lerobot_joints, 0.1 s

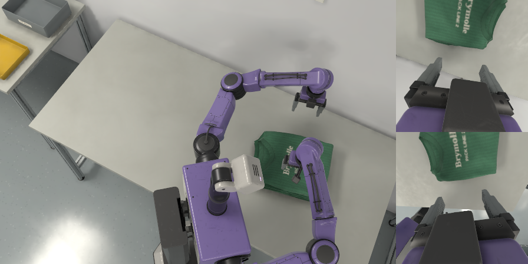R joints 98 -1 105 85 -42 -125 67, 405 126 1121, 4 8 -100, 90 -44 0, 92. L joints 95 62 106 85 -29 -143 -34, 525 371 1121, -4 -6 -100, -90 44 1, 92. Torso joints 778. Base. Camera -94 -371 2582, 9 44 -89, 98 -20 1
{"right_j1.pos": 97.5, "right_j2.pos": -1.3, "right_j3.pos": 104.8, "right_j4.pos": 84.8, "right_j5.pos": -41.7, "right_j6.pos": -125.0, "right_j7.pos": 67.4, "right_grip.pos": 98, "left_j1.pos": 94.6, "left_j2.pos": 61.5, "left_j3.pos": 105.8, "left_j4.pos": 85.3, "left_j5.pos": -29.1, "left_j6.pos": -142.6, "left_j7.pos": -34.4, "left_grip.pos": 98, "t1.pos": 777.8, "forward.pos": 0.0, "left.pos": 0.0, "turn_left.pos": 0.0}

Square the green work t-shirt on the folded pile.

{"right_j1.pos": 97.4, "right_j2.pos": -1.3, "right_j3.pos": 104.9, "right_j4.pos": 84.9, "right_j5.pos": -41.9, "right_j6.pos": -125.1, "right_j7.pos": 67.5, "right_grip.pos": 98, "left_j1.pos": 94.5, "left_j2.pos": 61.5, "left_j3.pos": 105.9, "left_j4.pos": 85.4, "left_j5.pos": -29.4, "left_j6.pos": -142.4, "left_j7.pos": -34.5, "left_grip.pos": 98, "t1.pos": 777.5, "forward.pos": 0.0, "left.pos": 0.0, "turn_left.pos": 0.0}
